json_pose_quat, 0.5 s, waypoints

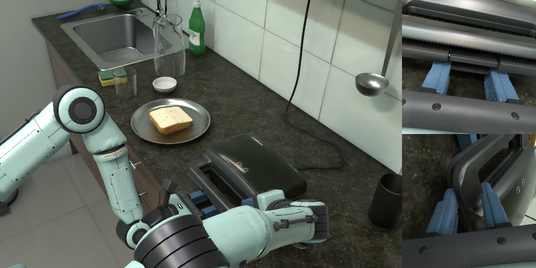R 526 -14 945, 11 75 -65, 13 64 76, 34. L 513 100 889, 99 -1 -10, -1 -100 0, 45. Camera 92 -478 1630, 43 67 -60, 84 -54 1
{"right": {"position": [0.526, -0.014, 0.945], "rotation": [0.022, 0.083, 0.905, 0.416], "gripper": 0.034}, "left": {"position": [0.513, 0.100, 0.889], "rotation": [0.002, 0.742, -0.003, 0.671], "gripper": 0.045}}

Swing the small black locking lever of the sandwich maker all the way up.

{"right": {"position": [0.525, -0.025, 0.945], "rotation": [0.021, 0.083, 0.905, 0.416]}, "left": {"position": [0.514, 0.101, 0.888], "rotation": [0.000, 0.743, -0.002, 0.669], "gripper": 0.044}}
